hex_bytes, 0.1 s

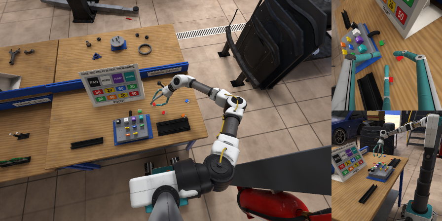R -92 1034 529, -61 78 -12, 61 56 57, 47, tips 0 -29 199, 26 15 200, -26 15 200. Base. Camera 1137, 0 91 41, 100 0 0

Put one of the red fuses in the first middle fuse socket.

8338A185088E7B28ECBBB800800800800800800800800800800800800
